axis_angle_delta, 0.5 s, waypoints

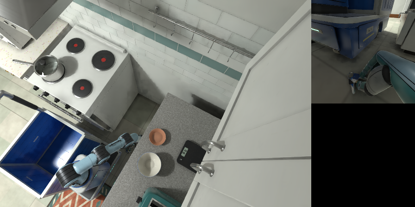R 379 339 18, 12 -50 -86, -97 -23 0, 5, tips 18 38 148, 19 69 149, 8 53 81, -11 49 72, -26 47 66. Camera 725 363 2174, -15 27 -95, 87 49 0

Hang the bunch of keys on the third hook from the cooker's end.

position: 0.2 2.7 0.0; rotation: 0.41 0.17 0.90 9.3; gripper: 0.1; thumb: -0.1 0.2 0.0; index: 0.0 -0.2 -0.1; middle: 0.0 0.0 0.0; ring: 0.0 0.0 0.0; little: 0.0 -0.1 0.1
